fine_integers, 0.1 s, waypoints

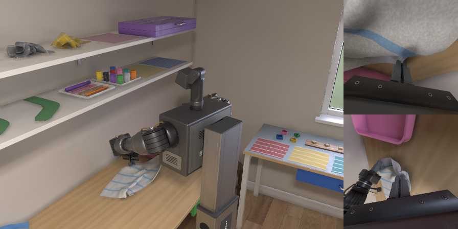R 438 -202 132, 43 32 -85, -68 -50 -53, 2. L 627 -88 18, 27 -42 -86, 84 54 0, 4. Base. Camera -797 1137 1152, 61 -69 -38, -75 -67 2
43757,-20233,13158,-23375,11812,-3364,222,62700,-8815,1849,12759,23329,-3413,374,0,0,0

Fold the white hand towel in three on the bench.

43806,-20221,13158,-23310,11965,-3421,46,62425,-8837,1447,12802,23302,-3459,49,13,0,-13
